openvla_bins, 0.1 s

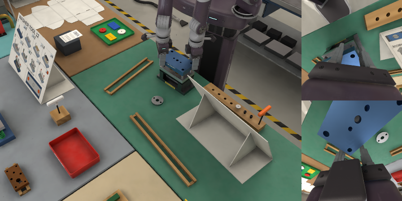R 53 -207 1514, -2 66 75, 13 74 -66, 48. L 213 -184 1495, 1 67 75, 14 74 -66, 48. Base. Camera 1974, 0 -67 -74

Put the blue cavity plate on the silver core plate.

129 129 130 128 128 127 118 128 129 130 128 128 128 120 128 128 128
